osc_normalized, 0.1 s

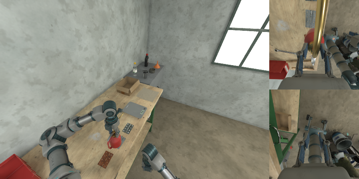R 361 119 918, 0 -2 -100, 31 -95 2, 32. L 360 363 1127, 0 0 -100, 5 -100 0, 39. Base. Head 30 35. Camera 69 51 1758, 71 40 -58, 49 -87 0

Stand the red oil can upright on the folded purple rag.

[0.000, 0.000, 0.000, 0.000, 0.000, 0.000, 0.34, 0.000, -0.002, 0.001, 0.000, 0.000, 0.000, 0.39, -0.198, -0.005, 0.001, 0.000, 0.000]
